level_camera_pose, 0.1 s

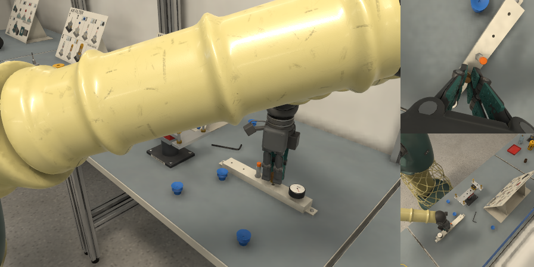R 188 522 724, 0 100 0, 49 0 87, 11. Camera 576, 0 48 87, 100 1 0
R547630431500600500549500587011

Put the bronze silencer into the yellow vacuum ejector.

R545624432500600500541500591000
